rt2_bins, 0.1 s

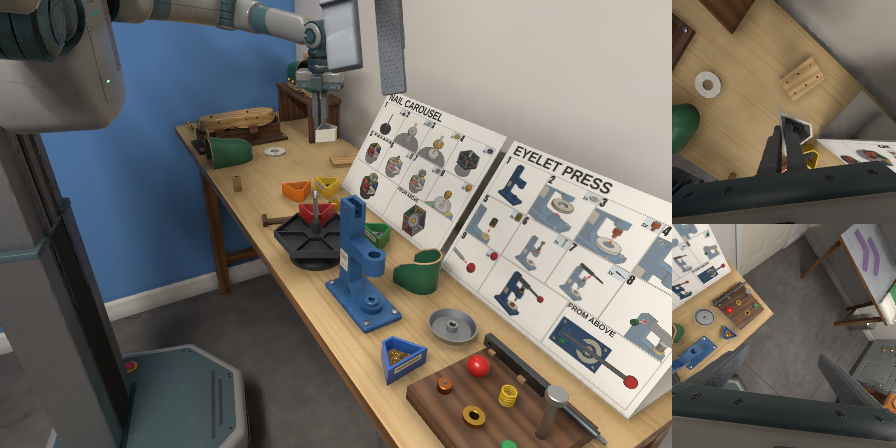R 458 -556 492, 0 -42 -91, -57 -74 35, 128. L 593 307 143, 1 0 -100, 89 -46 0, 8. Base. Camera 331 -933 574, 21 83 -52, 97 -24 1

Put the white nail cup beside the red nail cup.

0 128 128 128 128 128 128 0 121 112 128 129 128 125 254 128 128 128
